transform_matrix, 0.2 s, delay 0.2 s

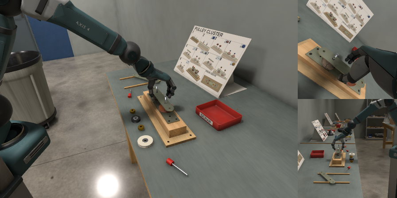R 367 -482 101, 2 1 -100, 49 -87 0, 52, tips 15 13 124, 21 80 126, 4 80 126. Base. Camera -323 -593 505, 84 20 -51, 19 -98 -7
matrix: 0.869 0.494 0.016 0.367 0.494 -0.870 0.006 -0.482 0.017 0.003 -1.000 0.101; gripper: 0.052; thumb: 0.015 0.013 0.124; index: 0.021 0.080 0.126; middle: 0.004 0.080 0.126
base: 0.000 0.000 0.000

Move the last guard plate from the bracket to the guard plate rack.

matrix: 0.869 0.494 0.017 0.366 0.494 -0.869 0.005 -0.481 0.018 0.004 -1.000 0.095; gripper: 0.051
